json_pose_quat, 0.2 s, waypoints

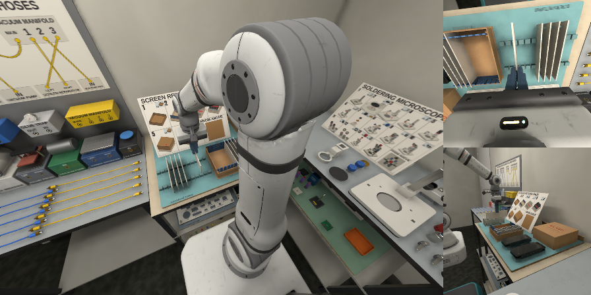R 437 59 143, 0 1 -100, 0 100 1, 2. Base. Head -23 46. Camera -3 119 612, 64 -27 -72, -39 -92 0
{"arm": {"position": [0.437, 0.059, 0.143], "rotation": [0.001, -0.001, -1.000, -0.004], "gripper": 0.002}, "base": [0.000, 0.000, 0.000], "head": [-0.399, 0.809]}

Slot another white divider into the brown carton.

{"arm": {"position": [0.438, 0.001, 0.143], "rotation": [0.001, -0.001, -1.000, 0.000], "gripper": 0.000}}
